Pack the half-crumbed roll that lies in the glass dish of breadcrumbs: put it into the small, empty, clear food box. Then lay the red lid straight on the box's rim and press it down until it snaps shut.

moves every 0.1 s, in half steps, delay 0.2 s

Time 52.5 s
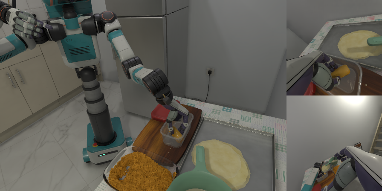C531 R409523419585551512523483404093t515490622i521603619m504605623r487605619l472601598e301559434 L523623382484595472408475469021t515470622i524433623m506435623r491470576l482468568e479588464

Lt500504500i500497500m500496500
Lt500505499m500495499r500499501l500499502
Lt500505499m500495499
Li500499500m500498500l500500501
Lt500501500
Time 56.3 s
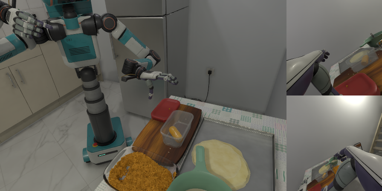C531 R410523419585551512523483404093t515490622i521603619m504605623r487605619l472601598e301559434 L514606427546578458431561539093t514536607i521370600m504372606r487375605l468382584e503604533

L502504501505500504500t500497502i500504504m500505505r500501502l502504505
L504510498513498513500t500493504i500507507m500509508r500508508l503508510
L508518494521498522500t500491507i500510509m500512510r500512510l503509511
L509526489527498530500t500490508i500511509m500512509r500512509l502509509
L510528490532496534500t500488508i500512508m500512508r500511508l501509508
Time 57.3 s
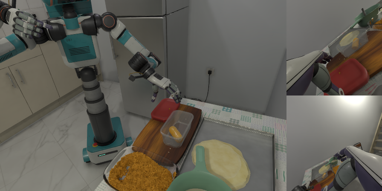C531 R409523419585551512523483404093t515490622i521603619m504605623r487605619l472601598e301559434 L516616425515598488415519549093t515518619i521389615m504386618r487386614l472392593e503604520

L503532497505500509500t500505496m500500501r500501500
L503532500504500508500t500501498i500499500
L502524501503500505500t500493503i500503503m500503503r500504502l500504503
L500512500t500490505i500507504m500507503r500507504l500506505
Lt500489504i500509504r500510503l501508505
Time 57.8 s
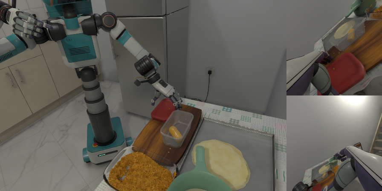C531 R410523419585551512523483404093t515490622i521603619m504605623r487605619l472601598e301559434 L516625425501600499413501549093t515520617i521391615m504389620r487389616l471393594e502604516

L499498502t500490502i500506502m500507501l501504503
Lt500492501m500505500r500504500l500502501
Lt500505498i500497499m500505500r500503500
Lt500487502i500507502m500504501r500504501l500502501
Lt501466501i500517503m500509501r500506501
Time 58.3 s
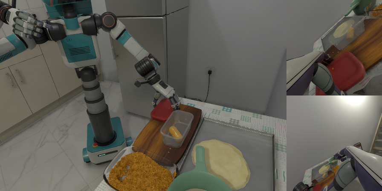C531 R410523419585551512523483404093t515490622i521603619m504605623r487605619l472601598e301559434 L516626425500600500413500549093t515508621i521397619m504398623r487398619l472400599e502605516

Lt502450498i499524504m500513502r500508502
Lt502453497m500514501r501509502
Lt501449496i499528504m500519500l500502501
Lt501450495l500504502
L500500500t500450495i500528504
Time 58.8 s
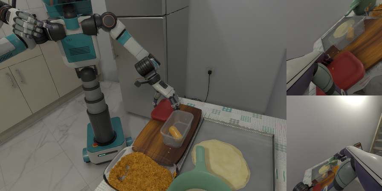C531 R410523419585551512523483404093t515490622i521603619m504605623r487605619l472601598e301559434 L516626425500600500413500549092t516506622i520398619m504399623r487399619l472402600e502605516

Lt500449495r501507501
hold
L500488500
L500464500
L500440500
L501426498
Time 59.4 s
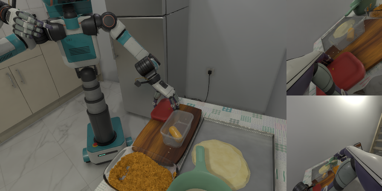C531 R410523419585551512523483404093t515490622i521603619m504605623r487605619l472601598e301559434 L516625425500600500413500549092t516507623i521400620m503401623r487401620l472406602e502604516

L503424487
L507428470t499449495m501517500r500508501
L511446446
L515470422e497468425
L517490408
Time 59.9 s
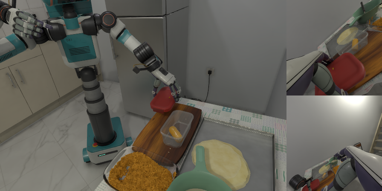C531 R410523419585551512523483404093t515490622i521603619m504605623r487605619l472601598e301559434 L517609423500600500413500549092t516507623i521400620m503401623r488401620l472406602e505599506

L518498403t499449495i500526503r501509502
L517502405
L517504408
L515502419
L510502441
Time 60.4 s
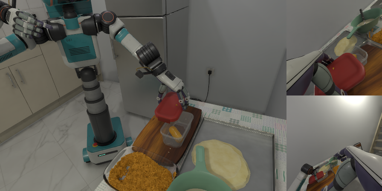C531 R410523419585551512523483404093t515490622i521603619m504605623r487605619l472601598e301559434 L522604397499600501413499549092t515507623i521400620m504401623r487400619l472406602e501590485

L505502465
L503500487
L503498497
hold
hold
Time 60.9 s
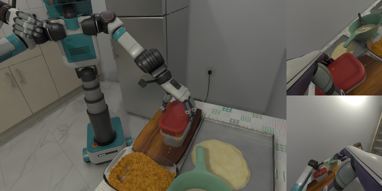C531 R410523419585551512523483404093t515490622i521603619m504605623r487605619l472601598e301559434 L524604384500600501413499549092t514507623i521400620m504401623r488400620l472406602e496584474

L499506504496500499500t501449495r500509502
L498510506490500497500
L499516507487500497500
L499516507485500496500
L496514507487500497500
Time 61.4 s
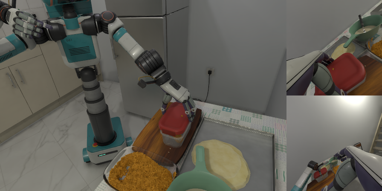C531 R410523419585551512523483404093t515490622i521603619m504605623r487605619l472601598e301559434 L524606384501600495413503549092t514507623i521400620m504401623r487400620l472406602e496587476

L496510505491500498500t502450495i499526503
L499512502496500499500
L500514500
L497508497
L495502493
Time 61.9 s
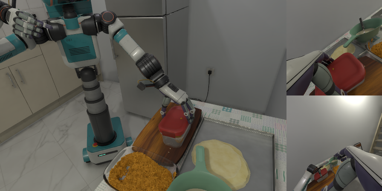C531 R410523419585551512523483404093t515490622i521603619m504605623r487605619l472601598e301559434 L524610385503599487413509549092t515507623i521400620m504401623r487400620l472406602e497592482

L498500493
L502500494
L505498497
L505500497503502500500
L505502497506500505500
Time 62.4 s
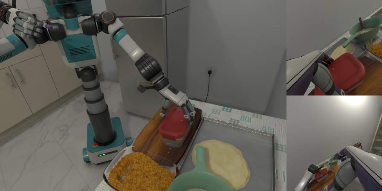C531 R410523419585551512523483404093t515490622i521603619m504605623r487605619l472601598e301559434 L524611383503599487413509549092t515507623i521400620m504401623r487400620l472406602e496592481

L503506497509500508500
L501506498509500508500
L501506498506500508500
hold
hold
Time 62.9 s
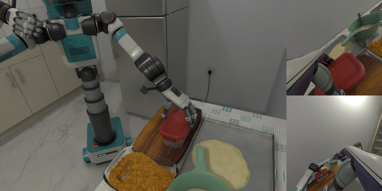C531 R410523419585551512523483404093t515490622i521603619m504605623r487605619l472601598e301559434 L524612383498600494413502550092t515507623i521400620m504401623r487400620l472406602e495589478

hold
L499506502
L500514503
L500518500
L500522500
L499522502
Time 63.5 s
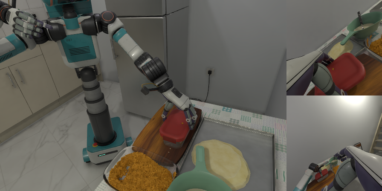C531 R409523419585551512523483404093t515490622i521603619m504605623r487605619l472601598e301559434 L524613383497600494413500550092t515507622i521400620m504401623r487401620l472406602e495589477

R501500498 L499522502
hold
hold
L499510502
L499502502t501462499i499519503m501513500r500506501e506494502
L499500502t500487502i500506502m500504501r500502500e506494502
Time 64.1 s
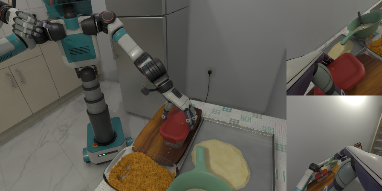C531 R409523419585551512523483404093t515490622i521603619m504605623r487605619l472601598e301559434 L525613383497600494413501550092t515507622i521400620m504401623r487401620l472406602e495589477

Lt500501500i500499500m500499500r500499500e502500501
Ll500499500
Lt500501500i500500499r500499500
L500500500t500500499i500499499m500499500r500499500l500498499
Lt500502498i500495497m500497500r500500501l500498499
Lt500505496i500493495m500492498r500493498l500496498
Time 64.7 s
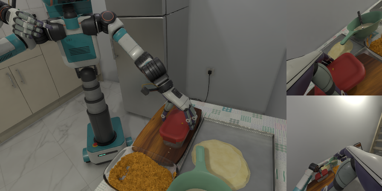C531 R409523419585551512523483404093t515490622i521603619m504605623r487605619l472601598e301559434 L524613383497600494413500550093t515510622i521398620m504400623r487399620l472405602e496589477

Lt500506497m500491497r500491497l500492495
Lt500503498i500497498
L500494500501500498500t500501501i500500501
L499470502502500491500i500500501l500496497
L495444503500500484500t500500501
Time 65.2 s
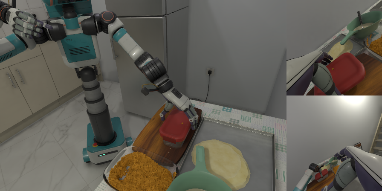C531 R409523419585551512523483404093t515490622i521603619m504605623r487605619l472601598e301559434 L524614383497600494413500550093t515516618i521391615m504391621r487391617l472398598e496589477

L485432508490500474500
L474436515481502466500
L467448522473504464500
L464456525468504463500
L461460525467504462500
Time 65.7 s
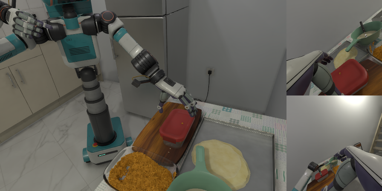C531 R409523419585551512524483404093t515490622i521603619m504605623r487605619l472601598e301559434 L522600384515598488415520549093t515515620i521391616m504390620r487389617l472394595e497589479

L462462523467504462500e511524546
L468470520472504471500e511516537
L479480513480504481500
L489490507490502490500
hold
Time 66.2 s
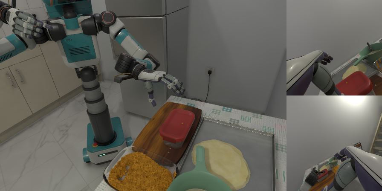C531 R409523419585551512524483404093t515490622i521603619m504605623r487605619l472601598e301559434 L514589389543582462429557541093t515515620i521391616m504390620r487389617l472394595e500596492

hold
hold
hold
hold
hold
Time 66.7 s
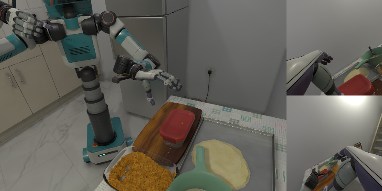C531 R409523419585551512523483404093t515490622i521603619m504605623r487605619l472601598e301559434 L512587390548576456433564538093t515515619i521391616m504390620r487389617l472394595e500597493

hold
hold
hold
hold
hold
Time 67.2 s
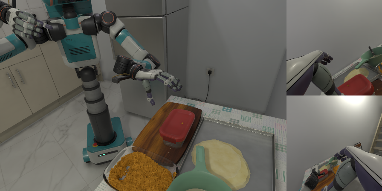C531 R409523419585551512523483404093t515490622i521603619m504605623r487605619l472601598e301559434 L512587390548576456433564538093t515515619i521391616m504390620r487389617l472394595e500597493

done
